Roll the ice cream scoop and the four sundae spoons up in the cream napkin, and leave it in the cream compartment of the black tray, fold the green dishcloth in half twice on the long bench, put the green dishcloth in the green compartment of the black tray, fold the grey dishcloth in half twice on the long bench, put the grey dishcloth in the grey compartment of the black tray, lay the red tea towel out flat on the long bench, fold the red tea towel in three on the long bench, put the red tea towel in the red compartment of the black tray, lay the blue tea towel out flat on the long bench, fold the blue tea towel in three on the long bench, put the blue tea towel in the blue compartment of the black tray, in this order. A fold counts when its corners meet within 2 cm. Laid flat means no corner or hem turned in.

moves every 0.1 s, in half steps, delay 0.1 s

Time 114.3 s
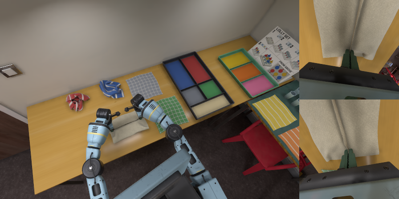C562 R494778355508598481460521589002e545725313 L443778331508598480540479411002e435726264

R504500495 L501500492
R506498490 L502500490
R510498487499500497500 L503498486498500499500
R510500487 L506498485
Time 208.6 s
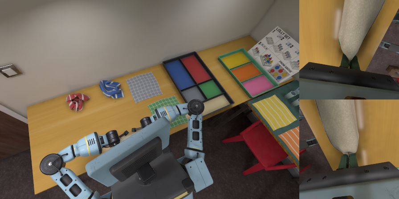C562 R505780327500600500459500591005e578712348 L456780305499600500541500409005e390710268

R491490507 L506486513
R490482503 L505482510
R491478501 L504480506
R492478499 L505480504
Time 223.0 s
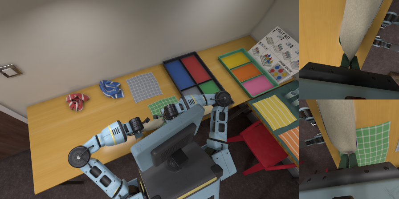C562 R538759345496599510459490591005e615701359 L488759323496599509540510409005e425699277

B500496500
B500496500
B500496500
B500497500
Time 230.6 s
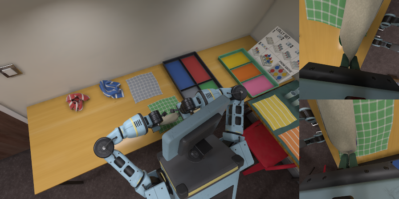C562 R565759356496599510459490591005e641701370 L515759334496599509541510409005e452699287

B500497500
B500497500
hold
B500498500
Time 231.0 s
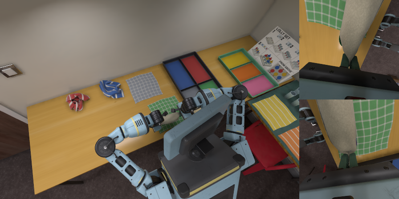C562 R566759356496599510459490591005e643701370 L516759334496599509541510409005e453699288

hold
hold
hold
hold
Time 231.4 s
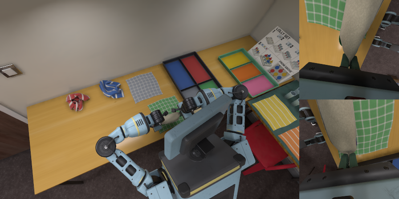C562 R566759357496599509459490591005e643701371 L517759334496599509541510409005e454699288

B500499500
hold
B500498500
hold
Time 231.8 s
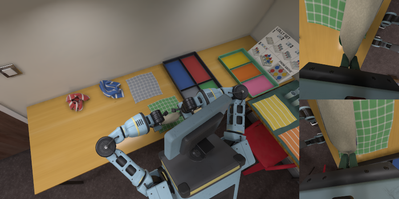C562 R567759357496599509459490591005e643701371 L517759335496599509541510409005e454699288

B499498501
B499497500
B500496500
B500496500
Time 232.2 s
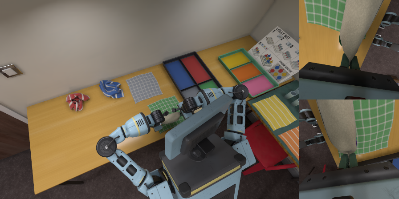C562 R567759357496599510459490591005e644701371 L518759335496599509541510409005e455699288

B500497500
B500496500
B500496500
B500495500
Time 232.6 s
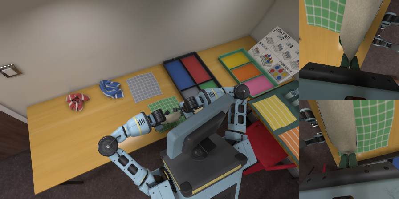C562 R569759358496599510459490591005e646701372 L519759335496599509541510409005e456699289

B500495500
B500495500
B500495500
B500495500
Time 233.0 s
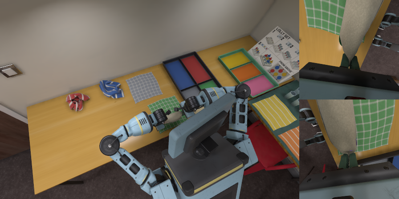C562 R571759359496599509459490591005e648701373 L521759336496599509541510409005e458699290

B499495500
B499495500
B500494500
B500494500
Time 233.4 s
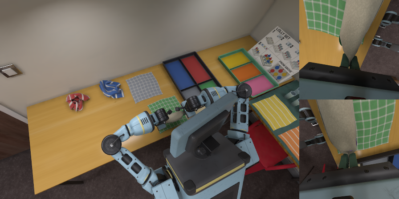C562 R573759359496599509459490591005e650701373 L523759337496599509541510409005e460699291

B500495500
B500495500
B500495500
B500495500
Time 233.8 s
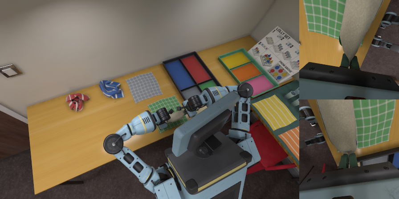C562 R575759360496599509459490591005e652701374 L525759338496599509541510409005e462699292

B500496500
B500496500
B500496500
B500496500
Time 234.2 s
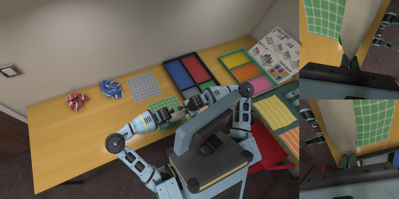C562 R577759361496599509459490591005e654701375 L527759339496599509541510409005e464699293

B499496500
hold
B500498500
B500498500
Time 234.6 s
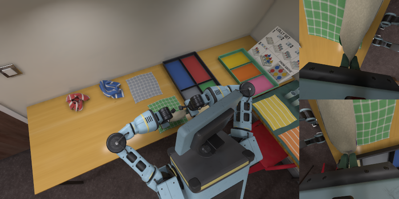C562 R579759361496599509459490591005e655701375 L529759339496599509541510409005e466699293

B500498500
hold
B500499500
hold
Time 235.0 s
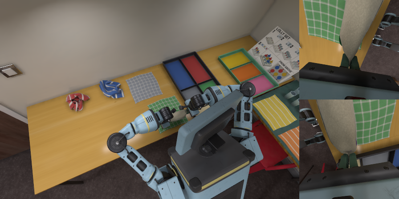C562 R579759362496599509459490591005e656701376 L529759339496599509541510409005e466699293

hold
hold
B500499500
B500498500
B500498500
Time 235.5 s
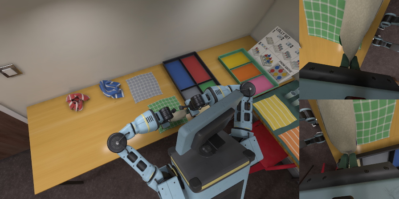C562 R579759362496599510459490591005e656701376 L530759339496599509541510409005e467699293

B500498500
B500497500
B500497500
B500496500
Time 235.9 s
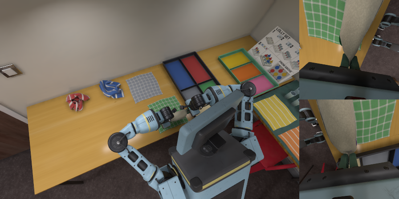C562 R580759362496599510459490591005e657701376 L531759340496599509541510409005e468699294

B500496500
B500496500
B500496500
B500495500
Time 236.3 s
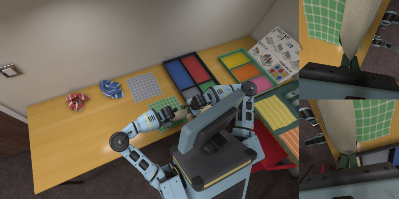C562 R582759363496599509459490591005e659701377 L532759341496599509541510409005e469699294

B500495500
B499495500
B499495500
B500495500
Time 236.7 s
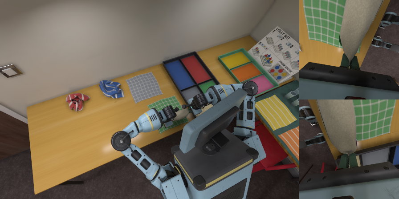C562 R584759364496599509459490591005e661701378 L534759341496599509541510409005e471699295

B500495500
B500494500
B500494501
B500495501
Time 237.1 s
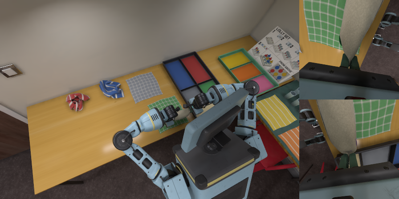C562 R586759365496599509459490591005e663701379 L536759342496599509541510409005e473699296

B500495500
B500495499
B500495500
B499495500
